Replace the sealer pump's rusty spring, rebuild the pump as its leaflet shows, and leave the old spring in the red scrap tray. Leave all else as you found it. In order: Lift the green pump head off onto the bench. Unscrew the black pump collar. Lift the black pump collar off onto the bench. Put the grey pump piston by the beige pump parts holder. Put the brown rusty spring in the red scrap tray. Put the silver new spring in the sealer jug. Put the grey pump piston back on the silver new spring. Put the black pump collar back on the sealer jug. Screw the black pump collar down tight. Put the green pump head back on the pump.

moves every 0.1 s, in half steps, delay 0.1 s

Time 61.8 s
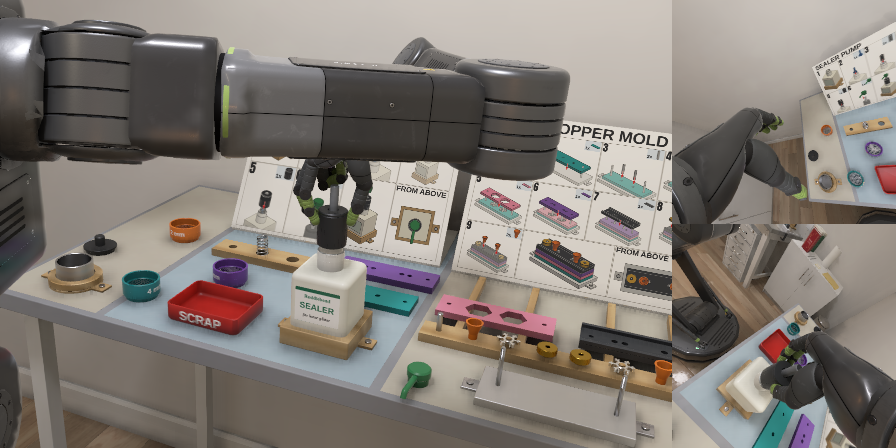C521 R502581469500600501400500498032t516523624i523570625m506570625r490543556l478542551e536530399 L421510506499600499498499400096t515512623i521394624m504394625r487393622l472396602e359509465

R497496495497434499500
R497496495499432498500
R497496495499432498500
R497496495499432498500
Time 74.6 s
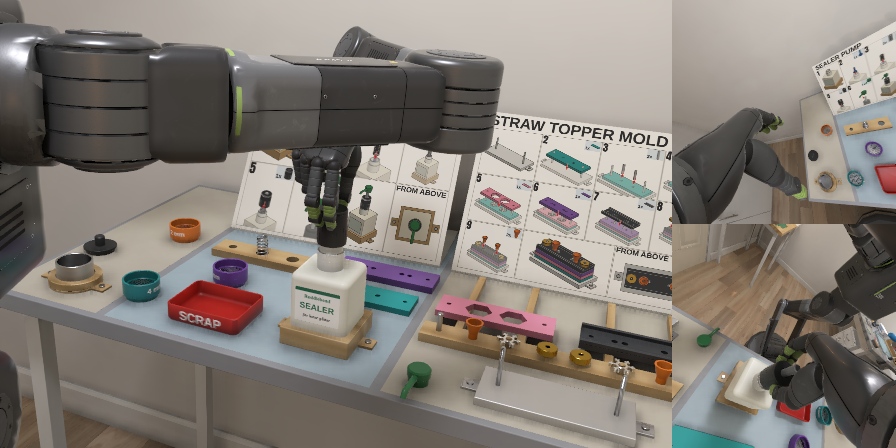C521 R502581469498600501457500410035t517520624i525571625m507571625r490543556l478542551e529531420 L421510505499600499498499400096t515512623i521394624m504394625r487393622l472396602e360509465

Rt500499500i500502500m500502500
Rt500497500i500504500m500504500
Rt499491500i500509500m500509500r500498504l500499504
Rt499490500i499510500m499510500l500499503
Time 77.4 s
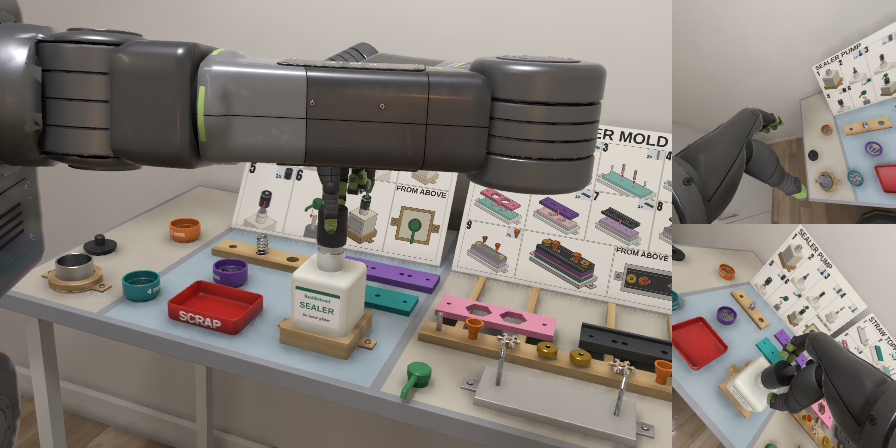C521 R503581469500600499520501598058t515510624i524583625m506583625r490540566l479539560e537526377 L421510505499600499498499400096t515512623i521394624m504394625r487393622l472396602e360509465

R498496501502596499500
R498498501499598498500
R497500499497592499500t500502500i500498500m500498500
R496502500497560499500t500506500i500497500m500497500l500500499
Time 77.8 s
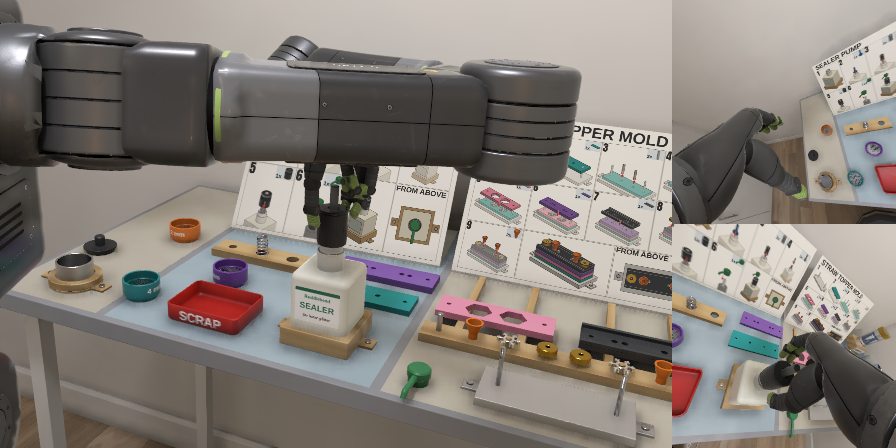C521 R503580469499600500575500566057t515510624i524583625m506583625r490540566l479539560e537529393 L421510505499600499498499400096t515512623i521394624m504394625r487393622l472396602e360509465

R496502500t500502500i500498500m500498500
R496502497499506498500t500507499i499496500m500496499
Rt500499500i499500500m500501500
Ri500501500m500501500
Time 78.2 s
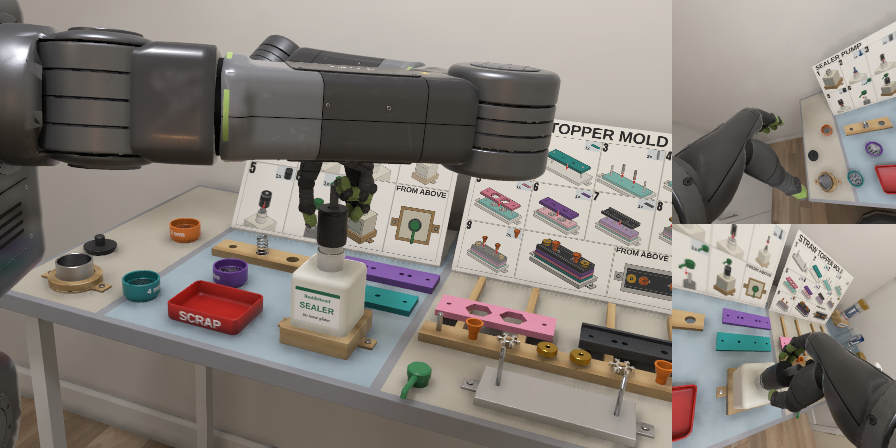C521 R502581469500600500583500556048t515516624i523580625m506579625r490540566l478539559e536530398 L421510505499600499498499400096t515512623i521394624m504394625r487393622l472396602e360509465

hold
hold
Rt500505500i500495500m500495500
hold
Rt500505500i500495500m500495500
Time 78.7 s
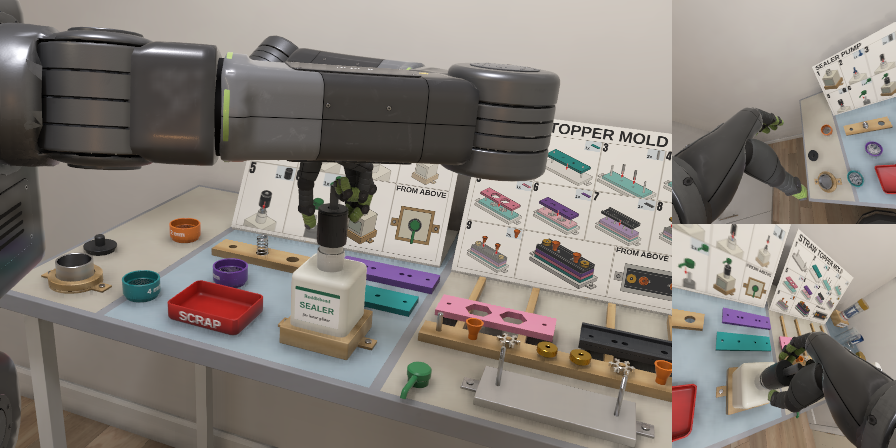C521 R502581469500600500583500556046t515516625i524577625m506577625r490540566l478539559e536530398 L421510505499600499498499400096t515512623i521394624m504394625r487393622l472396602e360509465

Rt500504500i500495500m500495500
Rt500504500i500495500m500495500
Rt500504500i500495500m500495500
Rt500504500i500501500m500501500
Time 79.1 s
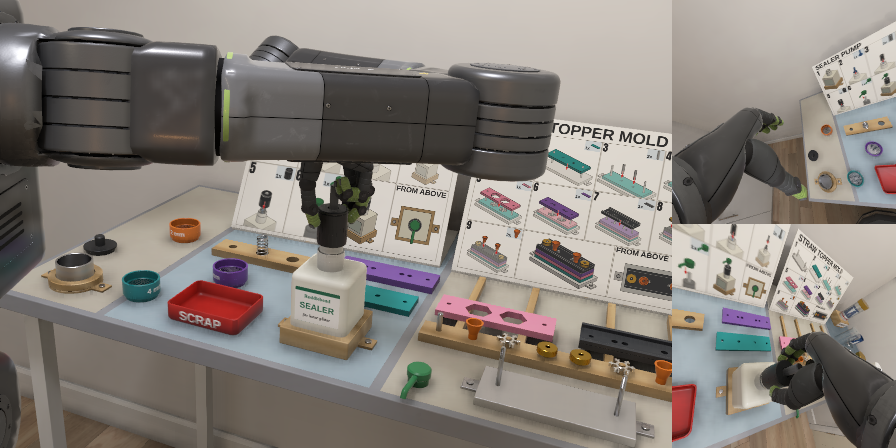C521 R503581470500600500583500556037t515521625i524573625m506573626r490540566l478539559e536530398 L421510505499600499498499400096t515512623i521394624m504394625r487393622l472396602e360509465

Rt500501500i500499500m500499500
Rt501514497i499492499m500492498r500500499l501501499
Rt502528492i498484497m499484495r500500497l501501498
Rt503536486i498480494m499480492l501500497
Rr500500497l500500497
Rt503534488i498482495r500500497
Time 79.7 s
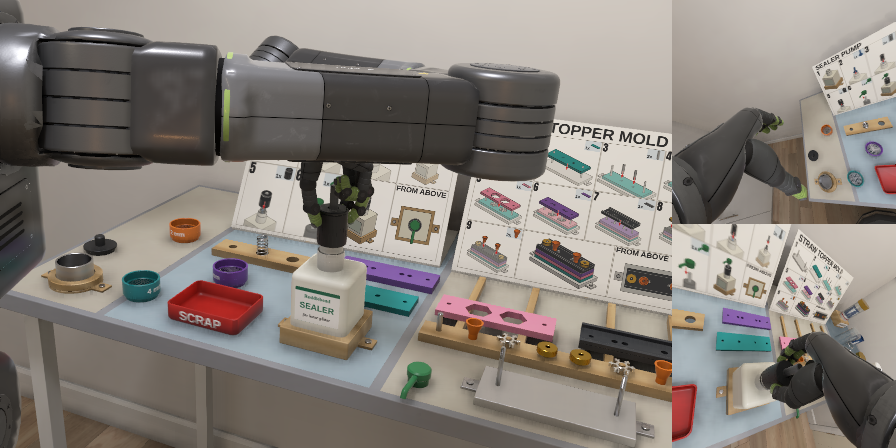C521 R502581470500600500583500556032t516524624i524571625m505572625r490540563l479539556e536530398 L421510506499600499498499400096t515512623i521394624m504394625r487393622l472396602e360509465

Rt501526492i498486497m500485495r500500497l501501498
Rr500500497l501501498
Rt502530490i498484496m500483495r500501497l500501498
Rt501526491i498486496m500485495r500501497l500500498
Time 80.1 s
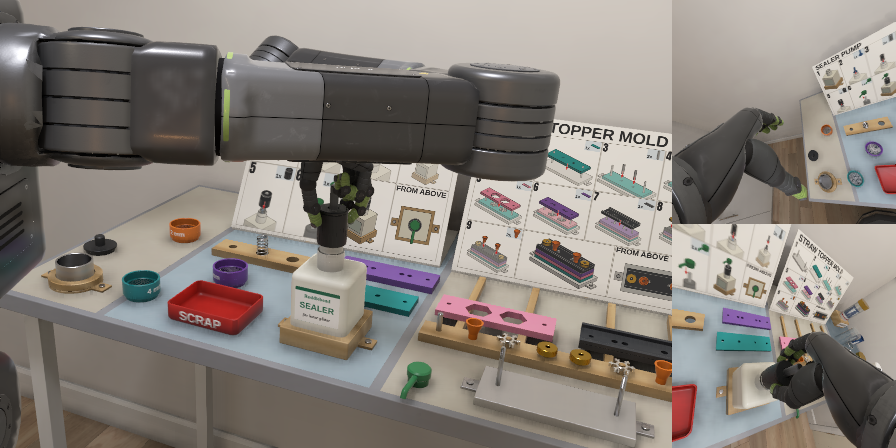C521 R502581470500600500583500556032t516524624i524571626m505572625r490540559l479540553e536530398 L421510505499600499498499400096t515512623i521394624m504394625r487393622l472396602e360509465

R498498496500496500500l500500498
R498496496500474500500t501526492r500501498l500501498
R498494496500450500500t502530490i498484496m500483494
R498494496500436500500t502534488i498482495m500482493r500501499
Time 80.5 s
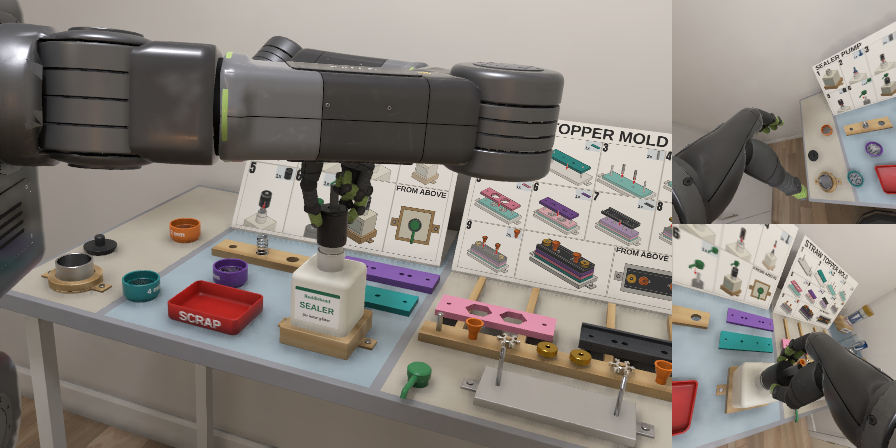C521 R502581470500600500572500569032t516523624i524571625m506572625r490541556l478541551e537529393 L421510506499600499498499400096t515512623i521394624m504394625r487393622l472396602e360509465

R498494496500434500500t502537485i498480494m500480492r500502499
R498492496500434500500
R498492496501434502500
R499494498501432502500t502536486e497492443
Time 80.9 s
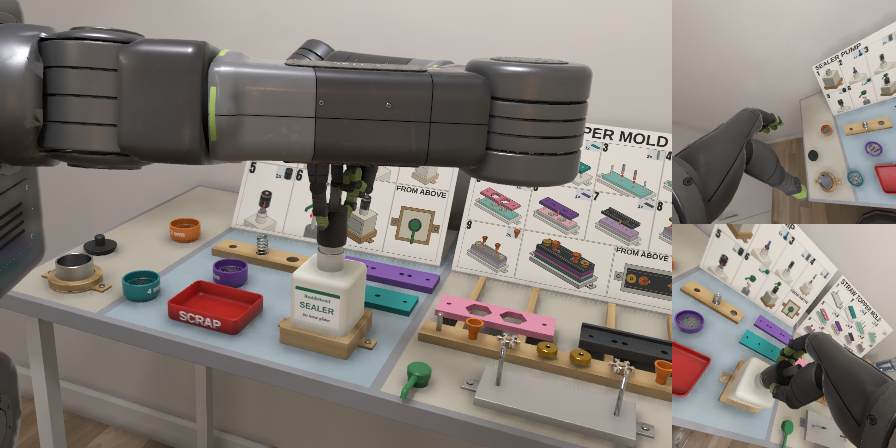C521 R502581469500600499535501594032t516524624i525570625m506572625r490543556l478542551e537526380 L421510505499600499498499400096t515512623i521394624m504394625r487393622l472396602e360509465

R499494498503432501500
R499494498503432501500
R499494498500434500500
R499496498500434500500
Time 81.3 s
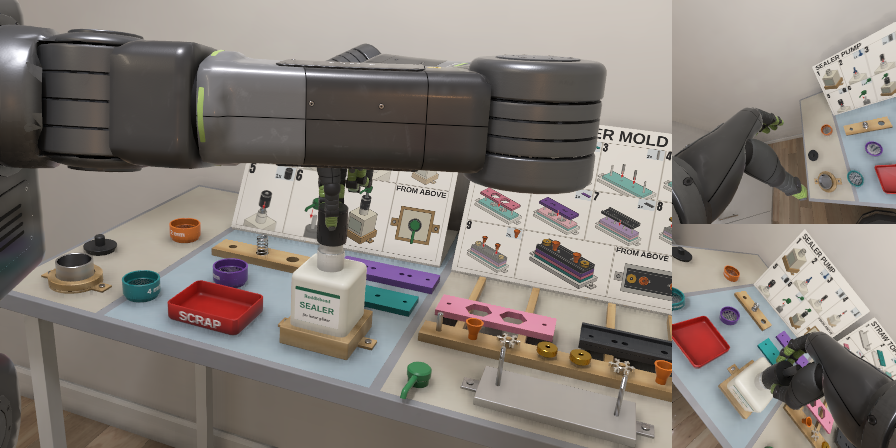C521 R502580469500600499489501599032t515524624i525570625m506572625r490543556l478542551e536525373 L421510505499600499498499400096t515512623i521394624m504394625r487393622l472396602e360509465

R498498501501434502500
R498498501501434502500
R498496501500434500500
R497496499502432499500
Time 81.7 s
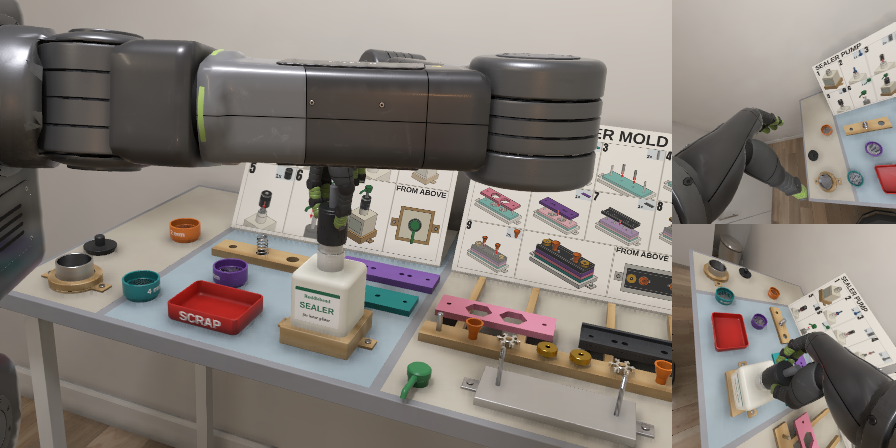C521 R502580469500600499447501585032t515524624i525570625m506572625r490543556l478542551e536525376 L421510505499600499498499400096t515512623i521394624m504394625r487393622l472396602e360509465

R497496499502436499500
R497498499501458502500t504537485i496481494
hold
R499498498
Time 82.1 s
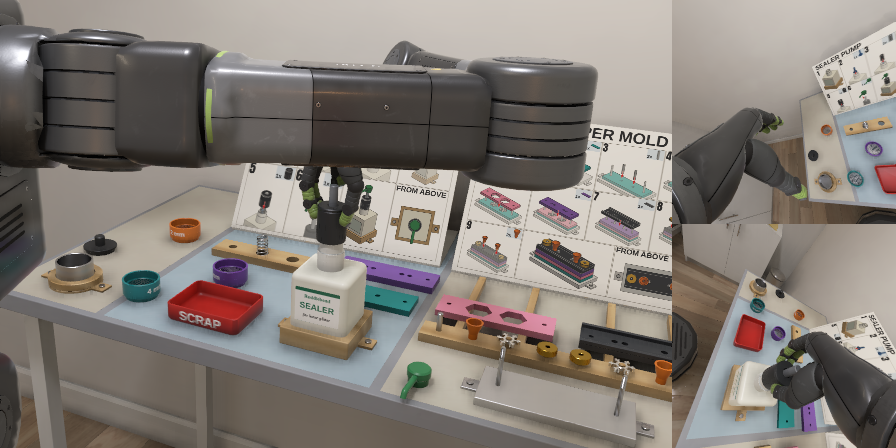C521 R502580469499600500424500565032t515524624i524570625m506572625r490543556l478542551e537526380 L421510505499600499498499400096t515512623i521394624m504394625r487393622l472396602e360509465

Rt504530490i497485496m500483494
Rt503526492i498487496m500485495
R497496499
R497492499i498486496
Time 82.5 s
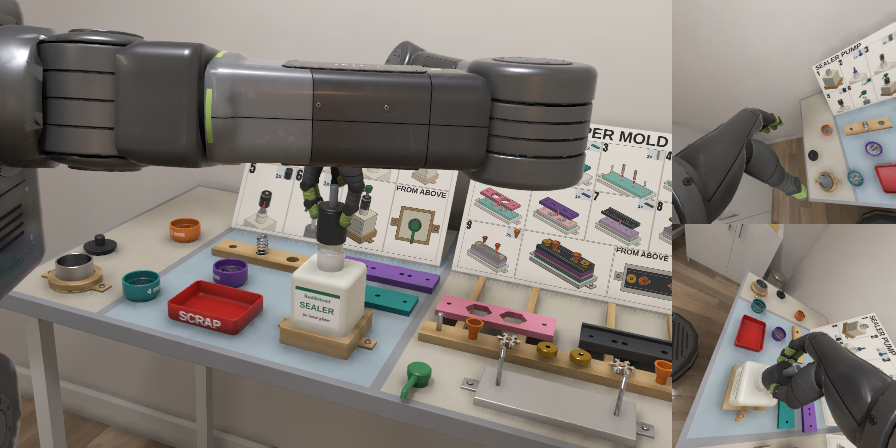C521 R502580469499600500424500565032t516523624i524570625m506571625r490543556l478542551e537526380 L421510505499600499498499400096t515512623i521394624m504394625r487393622l472396602e360509465

R497488499
R499486498
R499488498
R499488498
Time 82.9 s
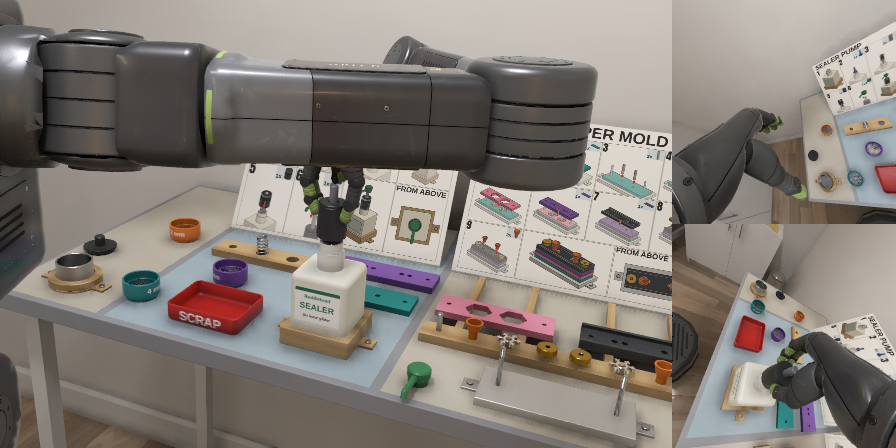C521 R502578469500600500424500565032t516523624i524570625m506571625r490543556l478542551e537526380 L421510505499600499498499400096t515512623i521394624m504394625r487393622l472396602e360509465

R497488499
hold
hold
hold
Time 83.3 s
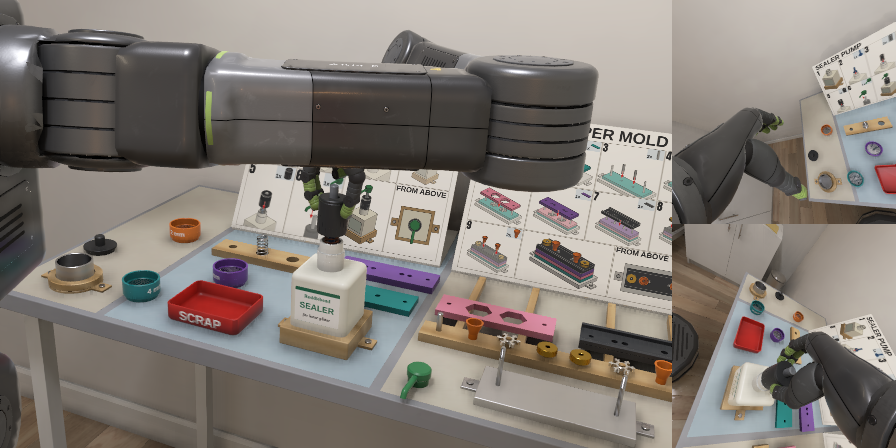C521 R502577469500600500424500565032t516523624i524570625m506571625r490543556l478542551e537526380 L421510505499600499498499400096t515512623i521394624m504394625r487393622l472396602e360509465

R497496499
R497492499
R497486499
R497484499
R499484498499500498500
R498486496
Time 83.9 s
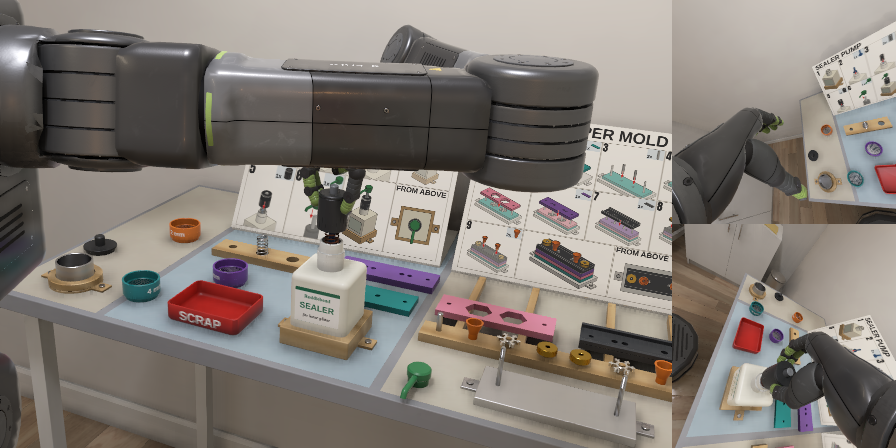C521 R502575469500600500424500565032t516523624i524570625m506571625r490543556l478542551e537526380 L421510505499600499498499400096t515512623i521394624m504394625r487393622l472396602e360509465

R497484499
R497484499
R497484499
R497486499
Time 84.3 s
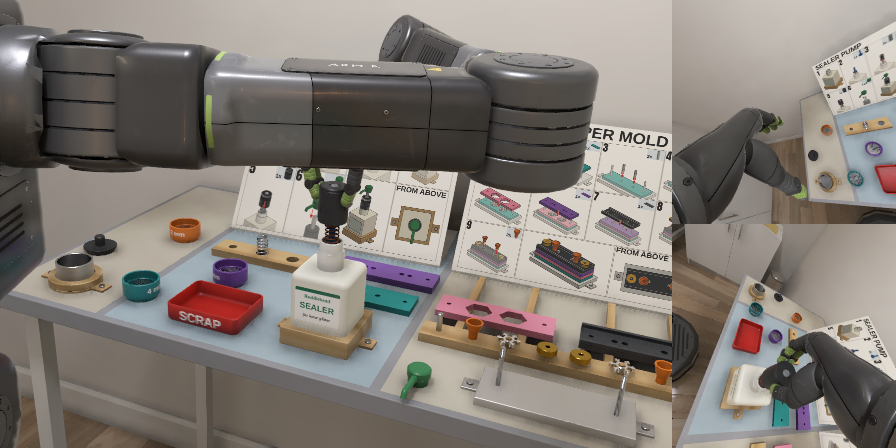C521 R502572469500600500424500565032t516523624i524570625m506571625r490543556l478542551e537526380 L421510505499600499498499400096t515512623i521394624m504394625r487393622l472396602e360509465

R497486499
R499484498
R499486498
Rt501527492
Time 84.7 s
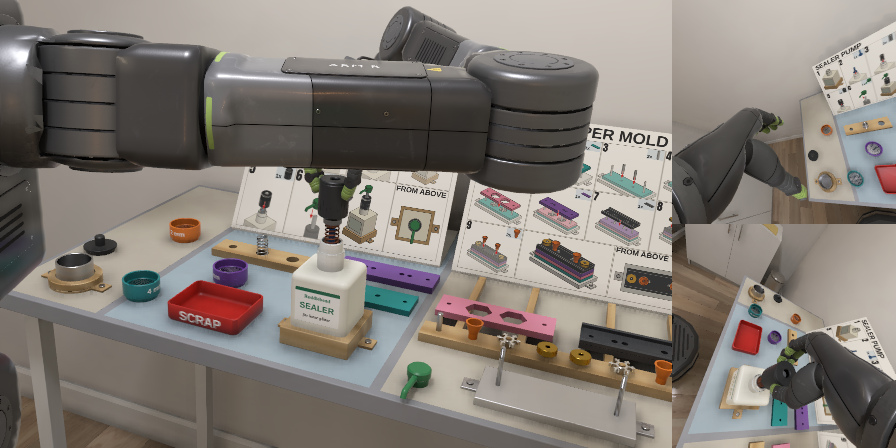C521 R502570469500600500424500565032t516523624i524570625m506571625r490543556l478542551e537526380 L421510505499600499498499400096t515512623i521394624m504394625r487393622l472396602e360509465

hold
hold
hold
hold
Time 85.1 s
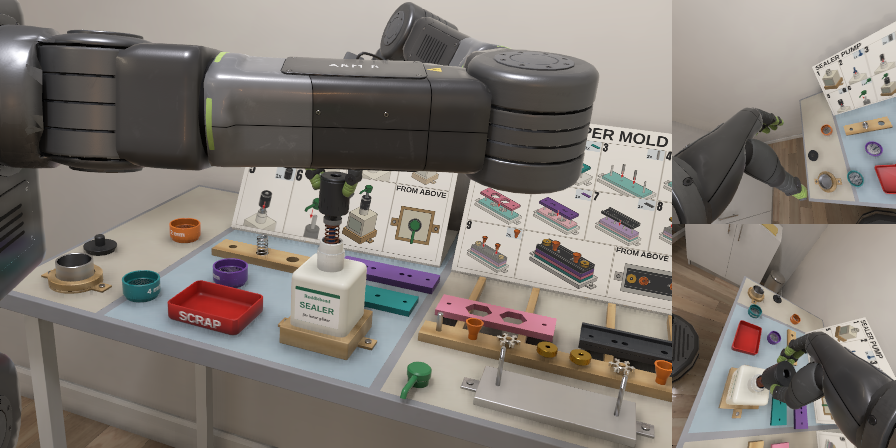C521 R502570469500600500424500565033t515523624i524570625m506571625r490543556l478542551e537526380 L421510505499600499498499400096t515512623i521394624m504394625r487393622l472396602e360509465

R497498499
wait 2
R497484499
R497468499
R497454499
R496450497
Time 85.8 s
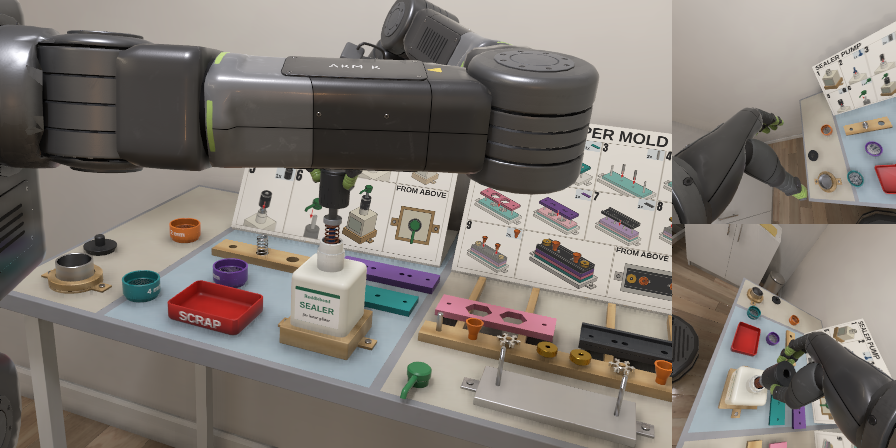C521 R502565469500600500424500565032t515523624i524570625m506571625r490543556l478542551e537526381 L421510505499600499498499400096t515512623i521394624m504394625r487393622l472396602e360509465

R499450498
R504452498
R519464490500496500500
R540476481500494500500
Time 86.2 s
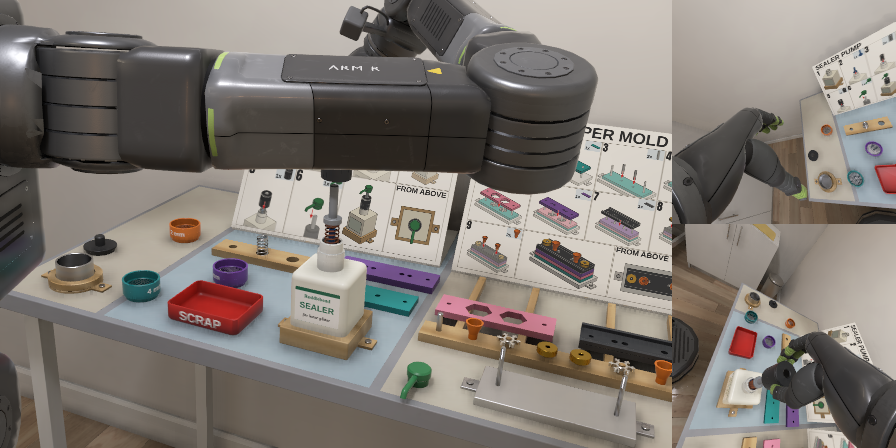C521 R504556468500600500424500565032t515523624i524570625m506571625r490543556l478542551e537526382 L421510505499600499498499400096t515512623i521394624m504394625r487393622l472396602e360509465

R555488476500494500500
R559496476500494500500
R561510475500492500500e500504479
R561522475500492500500
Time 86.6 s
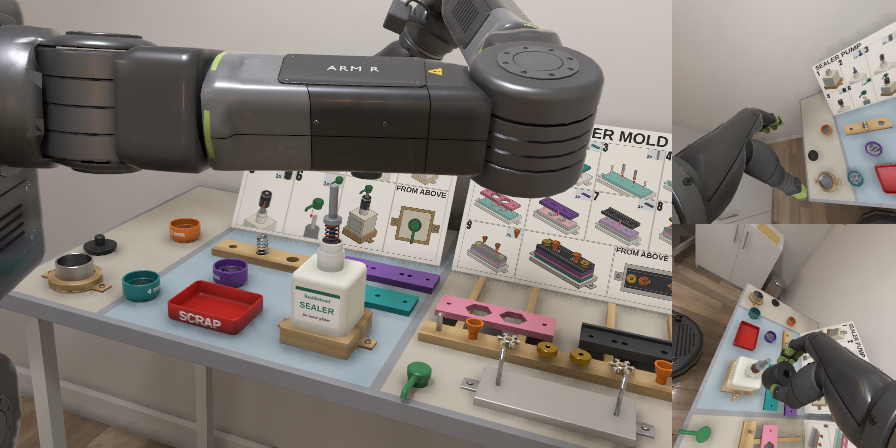C521 R516556464500600500421500561032t515523624i524570625m506571625r490543556l478542551e537526377 L421510505499600499498499400096t515512623i521394624m504394625r487393622l472396602e360509465

R559532476500494500500
R555538476499494498500
R546542480499494498500
R538546482
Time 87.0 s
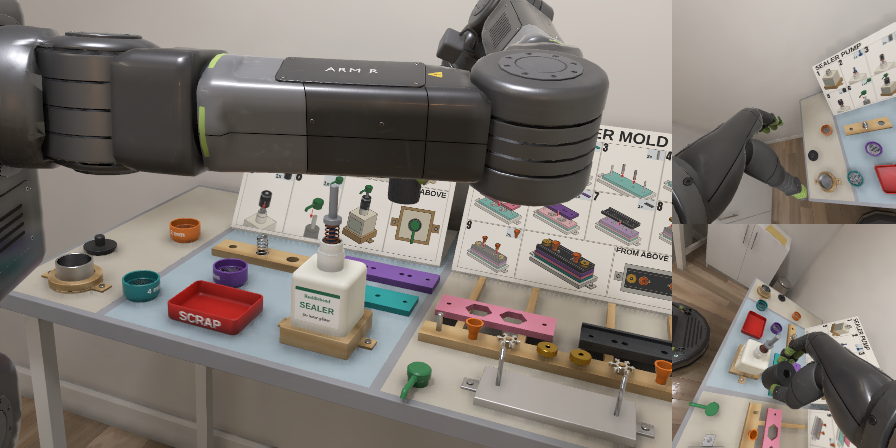C521 R527563459500600500418500557032t515523624i524570625m506571625r490543556l478542551e536526374 L421510505499600499498499400096t515512623i521394624m504394625r487393622l472396602e360509465

R531552486500496500500
R527560486
R522566491502496499500
R518570491
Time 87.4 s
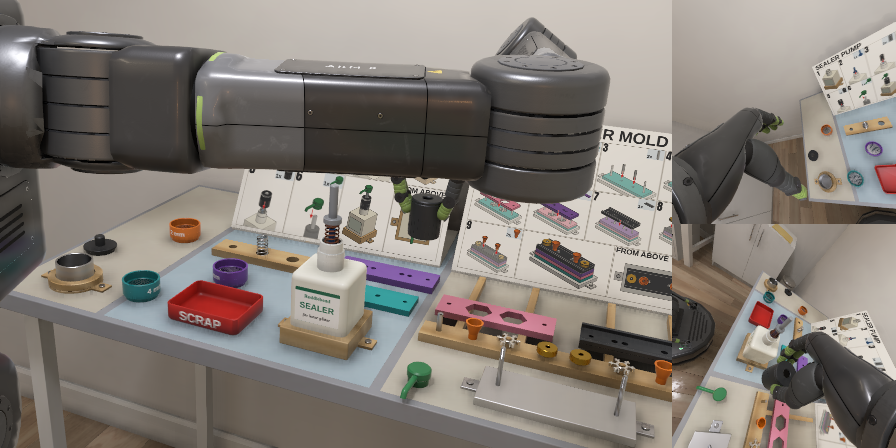C521 R533576457500600500417500555032t515523624i524570625m506571625r490543556l478542551e536525372 L421510505499600499498499400096t515512623i521394624m504394625r487393622l472396602e360509465

R512570493499496498500
R507568496
R504566498
R499562498
